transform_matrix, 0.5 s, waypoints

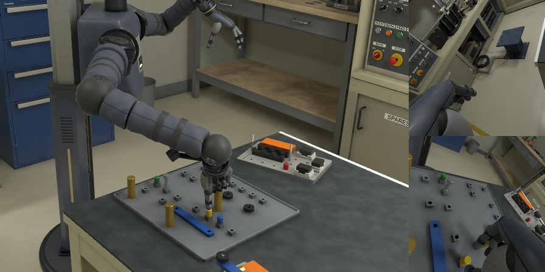R 342 -545 65, 0 0 -100, 9 100 0, 15, tips 15 26 124, 15 69 126, 6 44 74, -10 40 66, -22 39 59. L 423 293 256, 0 0 -100, -100 0 0, 96, tips 15 12 123, 21 -106 124, 4 -106 125, -12 -107 122, -28 -104 102. Base. Camera 275 -1794 802, 4 91 -41, 100 -3 3
right matrix: -0.996 0.088 0.000 0.342 0.088 0.996 -0.002 -0.545 0.000 -0.002 -1.000 0.065; gripper: 0.015; thumb: 0.015 0.026 0.124; index: 0.015 0.069 0.126; middle: 0.006 0.044 0.074; ring: -0.010 0.040 0.066; little: -0.022 0.039 0.059
left matrix: 0.000 -1.000 -0.001 0.423 -1.000 0.000 0.000 0.293 0.000 0.001 -1.000 0.256; gripper: 0.096; thumb: 0.015 0.012 0.123; index: 0.021 -0.106 0.124; middle: 0.004 -0.106 0.125; ring: -0.012 -0.107 0.122; little: -0.028 -0.104 0.102
base: 0.000 0.000 0.000

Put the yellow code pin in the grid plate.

right matrix: -0.996 0.091 0.000 0.343 0.091 0.996 0.000 -0.544 0.000 0.000 -1.000 0.035; thumb: 0.015 0.027 0.124; index: 0.015 0.067 0.126; middle: 0.006 0.043 0.074; ring: -0.010 0.040 0.065; little: -0.021 0.039 0.059
left matrix: 0.000 -1.000 0.000 0.423 -1.000 0.000 -0.001 0.293 0.001 0.000 -1.000 0.256
